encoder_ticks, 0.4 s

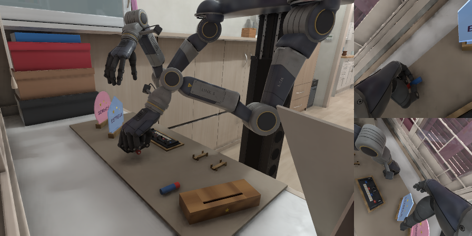R joints 35 46 -32 108 48 -106 -10, 483 -187 211, 0 0 -100, 81 59 0, 96, tips 15 -12 123, 21 106 124, 4 106 125, -13 107 122, -28 104 102. L joints -18 27 -14 82 -13 -77 33, 544 8 23, 0 0 -100, -100 -1 0, 2, tips 18 -33 106, 19 -57 109, 6 -44 70, -10 -40 63, -21 -40 56. Torso joints 523. Base. Camera 770 542 328, -54 -78 -32, -82 57 2
2450,2569,1682,3274,2594,845,1934,96,15,-12,123,21,106,124,4,106,125,-13,107,122,-28,104,102,1842,2359,1884,2979,1899,1173,2420,2,18,-33,106,19,-57,109,6,-44,70,-10,-40,63,-21,-40,56,523,0,0,2048

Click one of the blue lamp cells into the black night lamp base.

2450,2569,1682,3274,2594,845,1934,96,15,-12,123,21,106,124,4,106,125,-13,107,122,-28,104,102,1917,2341,1878,3034,2102,1198,2085,0,19,-36,104,20,-52,106,6,-44,66,-10,-40,59,-21,-40,53,523,0,0,2048
